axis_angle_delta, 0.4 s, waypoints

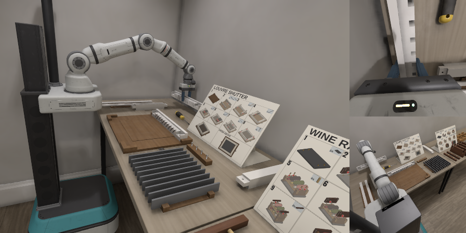R 775 24 83, 0 0 -100, -100 -5 0, 40. Base. Camera 45 -1272 445, 43 85 -32, 90 -42 9

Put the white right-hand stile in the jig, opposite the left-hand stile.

position: -4.0 -1.1 2.1; rotation: 0.00 -0.01 1.00 14.1; gripper: 0.0
